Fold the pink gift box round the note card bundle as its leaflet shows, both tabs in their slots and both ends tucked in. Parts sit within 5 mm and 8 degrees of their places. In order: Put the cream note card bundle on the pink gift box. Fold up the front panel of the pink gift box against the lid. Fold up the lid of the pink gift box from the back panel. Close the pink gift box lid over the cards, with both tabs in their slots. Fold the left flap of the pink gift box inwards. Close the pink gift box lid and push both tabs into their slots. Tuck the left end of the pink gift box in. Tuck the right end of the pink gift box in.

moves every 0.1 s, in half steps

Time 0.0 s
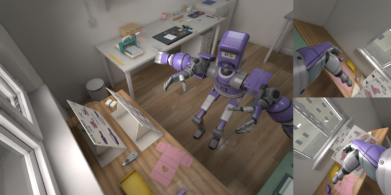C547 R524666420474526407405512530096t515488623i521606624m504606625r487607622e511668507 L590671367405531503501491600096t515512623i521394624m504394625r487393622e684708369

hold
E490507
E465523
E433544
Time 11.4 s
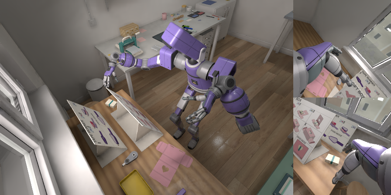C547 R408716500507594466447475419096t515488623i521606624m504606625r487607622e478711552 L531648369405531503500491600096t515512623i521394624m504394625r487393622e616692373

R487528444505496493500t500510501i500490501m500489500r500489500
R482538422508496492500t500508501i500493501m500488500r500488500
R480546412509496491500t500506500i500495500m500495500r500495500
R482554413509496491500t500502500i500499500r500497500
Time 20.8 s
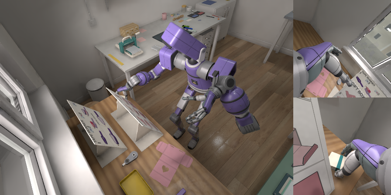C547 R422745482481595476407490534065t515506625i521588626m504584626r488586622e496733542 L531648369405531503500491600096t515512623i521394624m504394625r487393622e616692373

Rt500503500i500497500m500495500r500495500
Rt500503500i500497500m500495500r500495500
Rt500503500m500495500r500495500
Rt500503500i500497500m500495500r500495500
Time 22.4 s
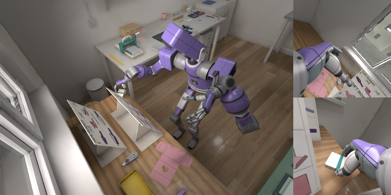C547 R422732488485595473402490520049t516511624i521575625m504576625r487576621e494727549 L531648369405531503501491600096t515512623i521394624m504394625r487393622e616692373

R509460509501464503500e500476535
R512460503498464504500t501526496e498476530
R513458495498464504500
R515454485498464504500
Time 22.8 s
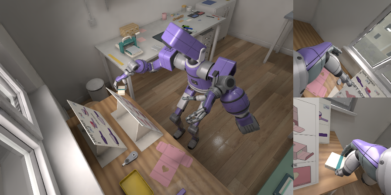C547 R425723489490595470401487493049t516510624i521575625m504575625r487576621e493722556 L531648369405531503501491600096t515512623i521394624m504394625r487393622e616693372

R519454476498466504500
R523452467498466504500
R526448457498464504500
R527444449496464505500
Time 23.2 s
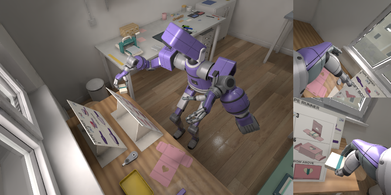C547 R431711481496594467408484464049t516510624i521575625m504575625r487576621e487717556 L531648369405531503500491600096t515512623i521394624m504394625r487393622e616692372

R531444444496466505500
R535448441496466505500
R539446432496466505500
R543452423496470505500
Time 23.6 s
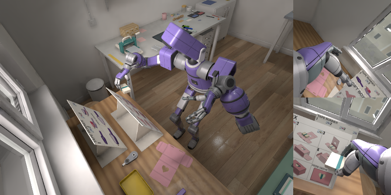C547 R438700468502593464422479442049t516510624i521575625m504575625r487576621e477708554 L531648369405531503500491600096t515512623i521394624m504394625r487393622e616692372

R548458416496474505500
R552468418495478502500
R554478417495484502500t500526496e455446467
R555486415496490500500e455470443
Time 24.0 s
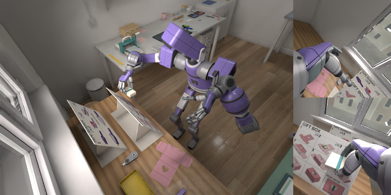C547 R448693452505593463432476430049t516510624i521575625m504575625r487576621e465694549 L531648369405531503500491600096t515512623i521394624m504394625r487393622e616692372

R552488416496492500500e459504414
R555492415495492502500
R560496413497494503500
R564500415497494501500
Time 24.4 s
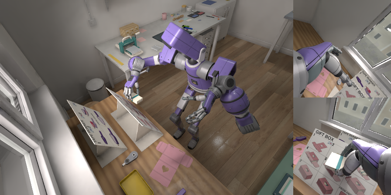C547 R462691432506592462437474427049t515510624i521574625m504575625r487576621e458697528 L531648369405531503500491600096t515512623i521394624m504394625r487393622e616692372

R569508419498494499500
R568518425501496498500
R571524429501496498500
R572528431503496499500
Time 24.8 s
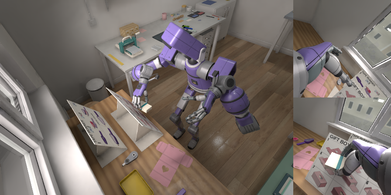C547 R475693417508592462439474425049t515510624i521574625m504575625r487576621e458703504 L531648369405531503500491600096t515512623i521394624m504394625r487393622e616692372

R570532435503496499500
R563530442501498498500
R548524456501498498500
R532514473
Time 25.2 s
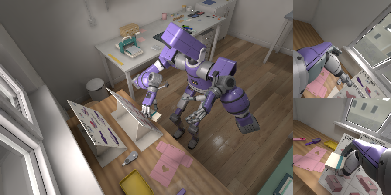C547 R490701402510593464441477423049t515510624i521574625m504575625r487576621e464707488 L531648369405531503500491600096t515512623i521394624m504394625r487393622e616692372

R514506489
hold
R500500500
hold
hold
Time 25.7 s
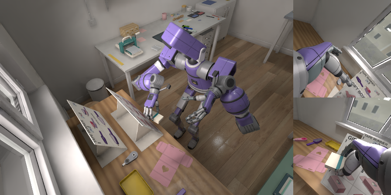C547 R492701401510593464441477423049t515510624i521574625m504575625r487576621e465707487 L531648369405531503500491600096t515512623i521394624m504394625r487393622e616692372

hold
B500501500
B501504500
B502509500
B503515501
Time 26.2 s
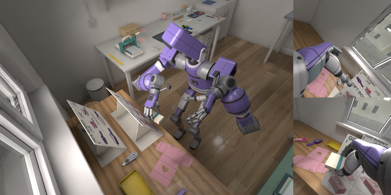C547 R492701400510593464441477423049t515510624i521574625m504575625r487576621e466707485 L531648368405531503500492600096t515512623i521394624m504394625r487393622e617692371

Rt499526496i500485497 B504520501
B505524501
B505528501
B506531501
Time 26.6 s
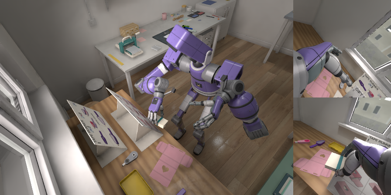C547 R499701391511593464441477422049t514510624i521574625m504575625r487576621e472707476 L538648359405531503500492600096t515512623i521394624m504394625r487393622e624692363

B507533501
B507535501
B507536501
B507536501
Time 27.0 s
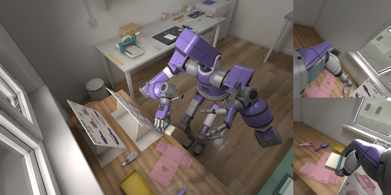C547 R509701378511593464442477422049t514510624i521574625m504575625r487576621e482707463 L548648346405531502500491600096t515512623i521394624m504394625r487393622e633692350

B507535501
B507534501
B507532501
Rt501526496 B506529501
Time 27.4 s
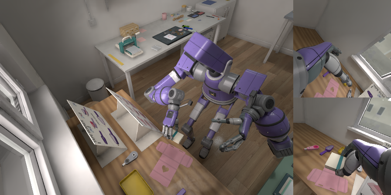C547 R518701367511593464442477422049t514510624i521574625m504575625r487576621e491707451 L557648335405531502500491600096t515512623i521394624m504394625r487393622e643692338

B505526501
B504520500
B503516500
B502512500
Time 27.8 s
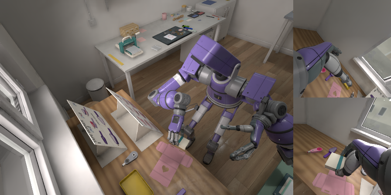C547 R525701357511593464442477422049t514510624i521574625m504575625r487576621e497707443 L564648326405531502499491600096t515512623i521394624m504394625r487393622e649692330

B501507501
hold
hold
hold
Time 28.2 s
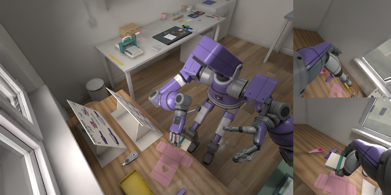C547 R526701356511593464442477422049t514510624i521574625m504575625r487576621e498707441 L565648325405531502499491600096t515512623i521394624m504394625r487393622e650692329

Rt502526496
hold
hold
hold
L498502499
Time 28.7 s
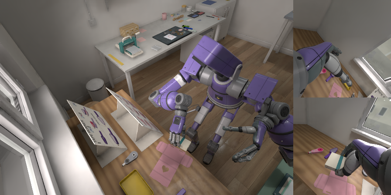C547 R526701356511593464442477422049t515510624i521574625m504575625r487576621e498707441 L565648325405531502499491600096t515512623i521394624m504394625r487393622e650692329

L492510498496502494500
L480528500487508485500
L467548500479512475500e492514503
L453570501470518464500e483522503
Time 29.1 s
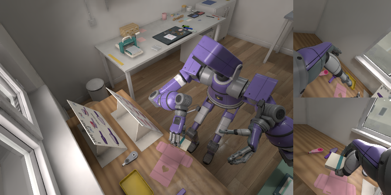C547 R526701356511593464442477422049t515510624i521574625m504575625r487576621e498707441 L562653325408538503503498600096t515512623i521394624m504394625r487393622e649694330

L445590506463524457500e482526505
L443608509456530451500e485530509
L447618515453536448500e486530511
L451626521450540446500e483532512
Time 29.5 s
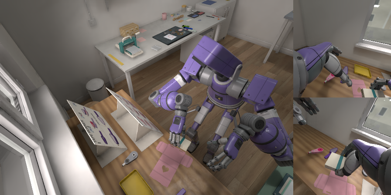C547 R526701356511593464442477422049t515510624i521574625m504575625r487576621e498707441 L551675326427568504526522594096t515512623i521394624m504394625r487393622e646700331

L457628527450542446500e485532513
L466618531454542452500e487530514
L474604532459540459500e490526513
L483588527465534466500e493522510
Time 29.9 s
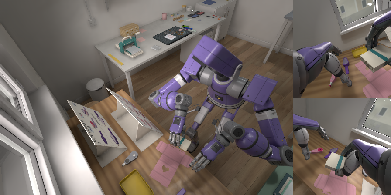C547 R526701356511593464442477422049t515510624i521574625m504575625r487576621e498707441 L543705333461591491567536565096t515512623i521394624m504394625r487393622e643707334

L489566524472528474500e497516507
L495542515483518484500e498512505
L499516506494508495500
L499504502498502499500
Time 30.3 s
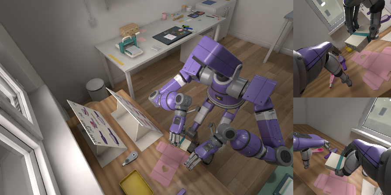C547 R526701356511593464442477422049t515510624i521574625m504575625r487576621e498707441 L542715336471594482580534549096t515512623i521394624m504394625r487393622e642709335

hold
hold
hold
Lt507496501i500497499m500499500
Lt537473501i501491496m500491499r500496499
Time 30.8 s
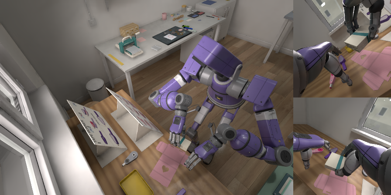C547 R526701356511593464442477422049t515510624i521574625m504575625r487576621e498707441 L542715336471594482580534549096t519510624i521393624m504393625r487393622e642709335

Lt558443487i503475486m500478495r499487495
Lt551418467i505470479m500461483r496472485
Lt512411453i505470475m500464479r495469480
Lt486437463i503484485
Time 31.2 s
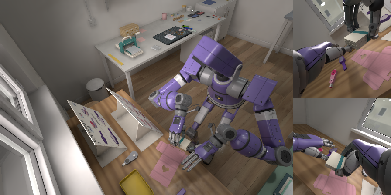C547 R525701356510593464442476422049t515510624i521575625m504575625r487575621e498707441 L542715336471594482580534549047t577419588i526362604m504352608r483362605e642709335

L499498502t481466479i501495494m501491491r499491492
Lt490491495i499501501m500499499
Lt496506505i493524518m500526518r500510508
Lt491521512i491557526m499573519r502552520
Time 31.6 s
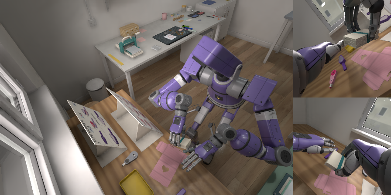C547 R526701356511593464442477422049t515511624i521574625m504574625r487575621e498707441 L542715336471594482580534549026t560401578i524367608m504353608r483360602e642709335

Lt481534511i493578519m501600485r506591498
Lt471544501i497561506m502578455r507587459
Lt472535493m502537456r504550450
Lt482523493m501508480
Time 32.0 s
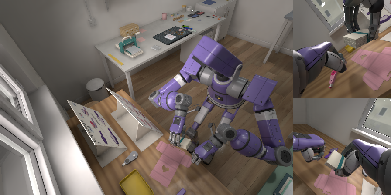C547 R526701356511593464442477422049t515510624i521575625m504575625r487575621e498707441 L542715336471594482580534549000t529448584i516445627m506456580r490460574e642709335

Lt492510497i500503499m501502493
Lt496503497i500503499m500500496r500500494
R500502500 Lt497503498i500506498r500500496
R499508497500498500500e508514502
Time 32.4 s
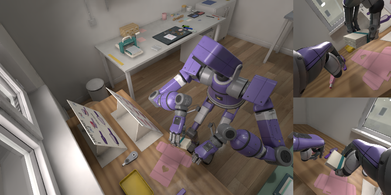C547 R526702356511593464442477422049t515510624i521575625m504575625r487575621e498707441 L542715336471594482580534549000t523454581i517449625m506456575r490460567e642709335

R496518494501496498500e521534503 Li501504499m500500499
R493532492502496496500e535552505
R488550492502496495500e548568511
R484564497504498495500e561578517
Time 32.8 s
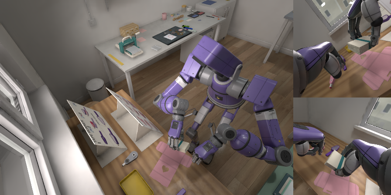C547 R524709355514593466444479420049t515510624i521575625m504575625r487575621e505718443 L542715336471594482580534549000t521456580i518452624m506456574r490460566e642709335

R479574503506500496500e569576523
R474584513509500495500e575572528
R474586519509502495500e574564531
R479580521510504498500e566550528
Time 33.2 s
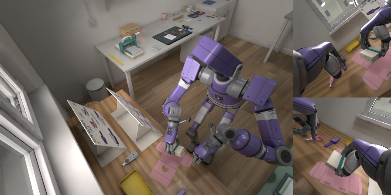C547 R519726357518594471443486419049t515510624i521575625m504575625r487575621e520733448 L542715336471594482580534549000t521456580i518453624m506456574r490460566e642709335

R486562520509504500500e549534522
R492538514e529520513
R498516505e513508506
hold
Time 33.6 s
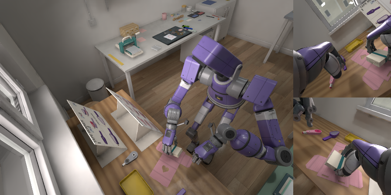C547 R517736360518595475442490419049t515510624i521575625m504575625r487575621e528738452 L542715336471594482580534549000t521456580i518453624m506456574r490460566e642709335

R500498500
hold
R500500500502500501500
R500502500505500502500
R501504498508498506500
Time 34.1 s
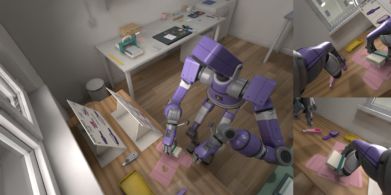C547 R517736360517596477442491419049t515510624i521575625m504575625r487575621e527738451 L542715336471594482580534549000t521456580i518453624m506456574r490460566e642709335

R503506497511498509500
R503508497514498513500
R503512497519496515500
R504512495519496515500
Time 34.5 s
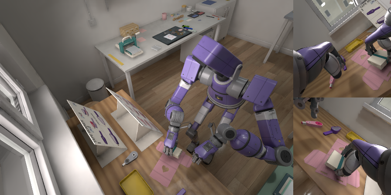C547 R518738360507599489445495417049t515510624i521575625m504575625r487575621e525736447 L542715336471594482580534549000t521456580i518453624m506456574r490460566e642709335

R504510495518496515500
R504510495516496514500
R503508497514498513500t502526496m500491497r500499501
R503506499511498509500
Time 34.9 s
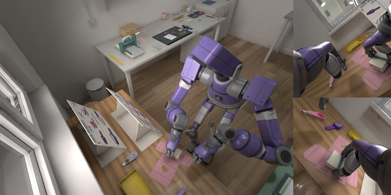C547 R518740360497600501447499415049t515510624i521575625m504575625r487575622e524734443 L542715336471594482580534549000t521456580i518453624m506456574r490460566e642709335

R503502499
Rr500497500
hold
hold
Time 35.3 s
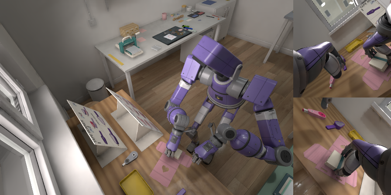C547 R518741360496600502448500415049t516510624i521575625m504574625r487574622e524733442 L542715336471594482580534549000t521456580i518453624m506456574r490460566e642709335

R500508500
R502516501501500498500
R502518501
R500512500
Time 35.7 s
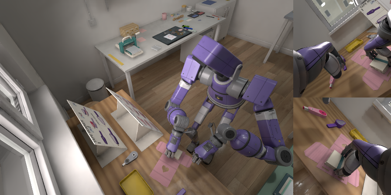C547 R518743360497600502448500415049t516510624i521575625m504574625r487574622e525734443 L542715336471594482580534549000t521456580i518453624m506456574r490460566e642709335

R498506499
R500504500
hold
hold
Rt500526496m501492498r500497499
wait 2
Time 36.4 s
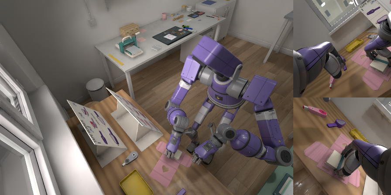C547 R518744360497600502448500415051t516509624i521575626m504575625r487574622e525735444 L542715336471594482580534549000t521456580i518453624m506456574r490460566e642709335

Rt500513499i500492499m500496499r500499500
Rt501500500i500500501m499500500r500500501
Rt500499500i500501500m500501500r500501500
Rt500499500i500501500m500502500r500502500
Rt500499500i500502499m500502500r500503500
Rt500498500i500503500m500503500r500503500
Rt499493499i500512499m500510500r500512500
Rt499491500i500514500m500514500r500516499
